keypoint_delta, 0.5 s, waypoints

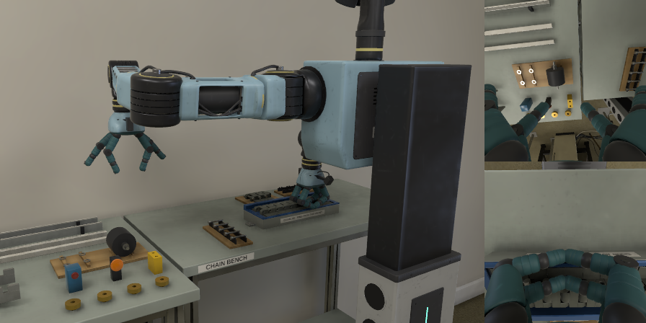R 208 454 1365, 0 100 0, -85 0 -53, 0, tips 19 -5 107, 19 5 107, -19 4 106, -19 -4 107. L -280 262 1129, 0 100 0, 90 0 43, 112, tips 19 92 115, 19 -92 115, -19 -32 131, -19 31 132. Base. Camera 483, 0 22 98, 100 -1 0

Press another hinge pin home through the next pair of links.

R505499493501499500501499500t500508494i500487489m500489491r500511491 L498501503501500499501500499t500500500i500500500m500500500r500500500 B500500500
